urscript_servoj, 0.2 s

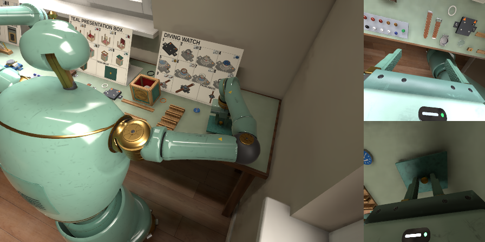R joints 120 76 -101 105 -122 105 -16, 515 -423 35, 0 0 -100, 20 -98 0, 30. L joints 36 131 2 130 161 -95 60, 377 348 209, 0 0 -100, 0 -100 0, 110. Torso joints 123. Base. Camera -121 -505 749, 60 26 -76, 42 -91 2
servoj([2.0883, 1.3264, -1.7680, 1.8392, -2.1253, 1.8369, -0.2745]) # right
rq_move(185) # right
servoj([0.6310, 2.2821, 0.0294, 2.2773, 2.8104, -1.6499, 1.0396]) # left
rq_move(0) # left
set_torso([0.123])
set_base([0.000, 0.000, 0.0000])

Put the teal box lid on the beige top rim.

servoj([2.0888, 1.3258, -1.7677, 1.8379, -2.1253, 1.8383, -0.2761]) # right
rq_move(255) # right
set_base([0.000, 0.000, -0.0001])
